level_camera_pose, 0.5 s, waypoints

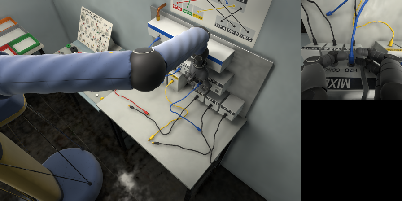R 208 939 795, 9 99 9, -69 -1 72, 18, tips 0 -21 159, 15 20 160, -15 20 160. Base. Camera 1961, -5 80 60, 100 6 0
R552735449509599509431499572018t500500500i500500500m500500500 B500500500

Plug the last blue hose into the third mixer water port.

R552735449510599509432500573019
